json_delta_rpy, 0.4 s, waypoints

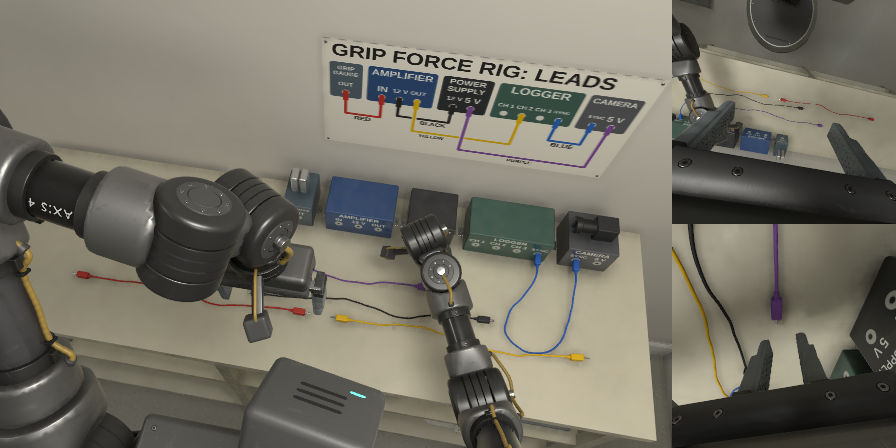R 588 -165 57, 6 -25 -97, 97 26 0, 29. L 304 89 547, 0 0 -100, 0 100 0, 110. Base. Camera 57 -42 1235, 47 9 -88, 18 -98 -1

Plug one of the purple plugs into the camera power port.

{"right": {"position": {"x": -7.2, "y": 24.4, "z": -12.2}, "rotation": {"roll": 0.0, "pitch": -0.2, "yaw": -14.2}}, "left": {"position": {"x": -0.1, "y": -0.1, "z": 0.0}}}
